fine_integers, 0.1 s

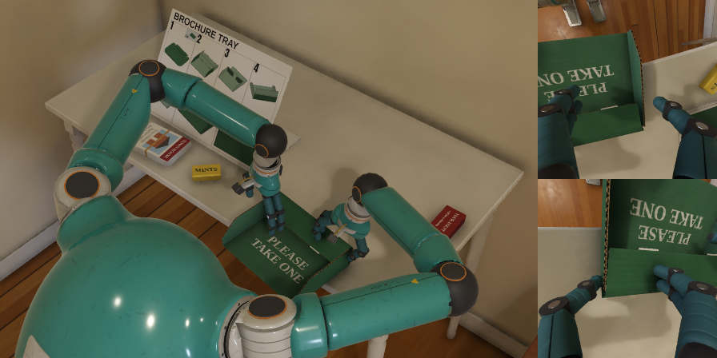R 496 -91 60, 1 30 -95, -4 95 30, 72, tips 0 -43 145, 12 44 147, -12 49 147. L 454 102 90, 3 16 -99, 30 94 16, 100, tips 0 45 145, 12 -72 146, -12 -72 146. Base. Camera -446 -685 1369, 54 46 -70, 64 -77 0
49640,-9052,5970,-656,30911,4713,7198,0,-4265,14522,1151,4356,14653,-1152,4930,14660,45424,10227,9048,4828,30923,2608,9993,0,4502,14496,1151,-7200,14645,-1151,-7203,14639,0,0,0

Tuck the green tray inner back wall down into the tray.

49680,-9079,5547,-642,30986,4456,5630,0,-3800,14528,1152,4095,14647,-1152,3192,14610,45450,10228,8988,4823,30931,2604,9465,0,4661,14466,1152,-6497,14647,-1151,-6496,14642,4,-5,-1
